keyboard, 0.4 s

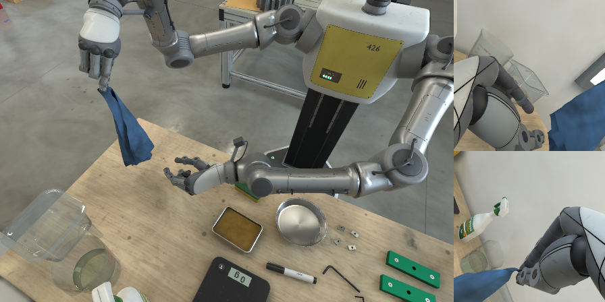R -272 363 449, -31 88 -35, 18 -30 -94, 0, tips 17 42 135, 18 54 135, 7 48 68, -11 47 60. L -143 590 386, -82 21 54, 56 5 83, 14, tips 15 -29 134, 16 -72 135, 7 -47 80, -11 -43 71. Camera 759, 1 80 60, 100 -1 0

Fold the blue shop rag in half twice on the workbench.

R> a1 r2 s3 q10 j11 L> x1
